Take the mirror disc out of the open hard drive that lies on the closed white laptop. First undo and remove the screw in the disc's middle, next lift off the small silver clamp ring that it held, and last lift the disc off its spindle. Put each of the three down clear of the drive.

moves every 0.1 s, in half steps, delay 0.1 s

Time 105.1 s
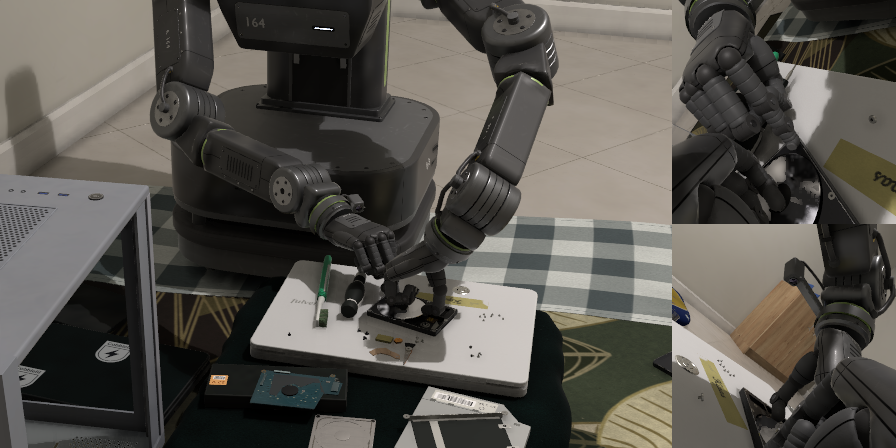C525 R520668556538581455553441439000t518537567i514542605m505536562r492534556l481532550e440641642 L527670542505599490587490452010t515477590i514445591m506464563r492467555l482467550e563597595

hold
hold
hold
Li500499501
Lt500497500i500502501
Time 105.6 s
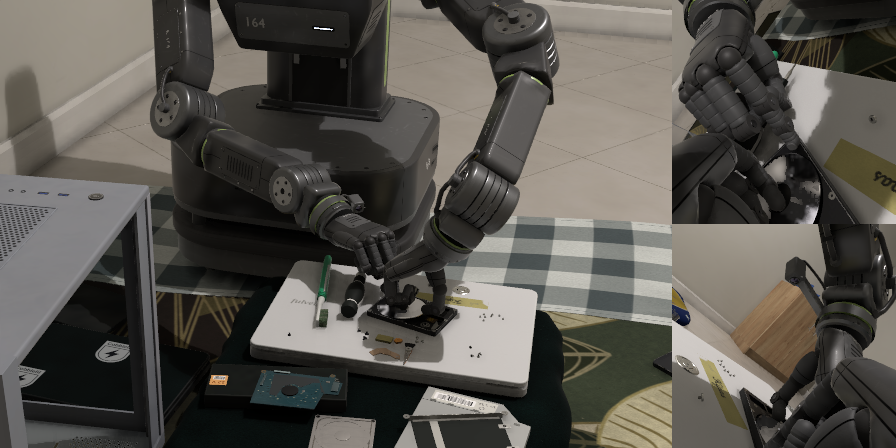C525 R520668556538581455553441439000t518537567i514542605m505536562r492534556l481532550e440641642 L527670542505599489587490452010t515477590i514445591m506464563r492467555l482467550e563596595

Lt500495500i501504501
L502504497t499500500i501505500
Lt500500499i500501499
L505506496t500496498i500503498m500500498r500499499l500500499
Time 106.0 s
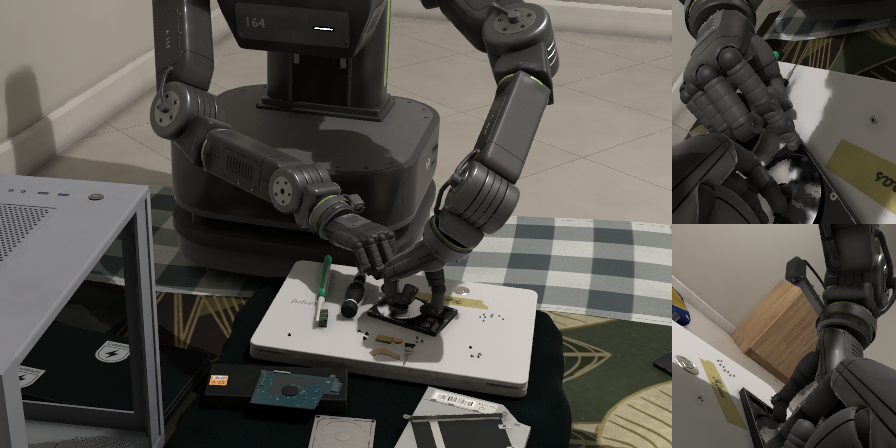C525 R520668556538581455553441438000t518537567i514543605m505536562r492534556l481532550e440641642 L527670542505599489587490452008t514476591i515447592m506464563r492467555l482467550e563596595

Lm500500497r500500497l500500498
Lt501496499i501503499
L500504496m500500497r500500498l501500498
Li500503499m500500497r500500498l501500498
